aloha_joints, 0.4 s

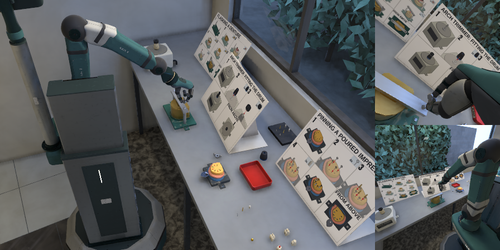R joints 90 -6 135 12 -1, 76 -418 951, -1 -2 -100, 2 -100 2, 4, tips 16 32 124, 16 57 126, 7 44 65. Torso joints 527. Base. Camera -1213 -164 1940, 74 -15 -66, -20 -98 0
[1.566, -0.105, 2.363, 0.214, -0.015, 0.04, 0.016, 0.032, 0.124, 0.016, 0.057, 0.126, 0.007, 0.044, 0.065, 0.527, 0.000, 0.000, 0.000]

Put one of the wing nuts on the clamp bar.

[1.392, -0.115, 2.371, 0.216, 0.000, 0.00, 0.016, 0.038, 0.123, 0.017, 0.050, 0.124, 0.006, 0.044, 0.065, 0.527, 0.000, 0.000, 0.000]
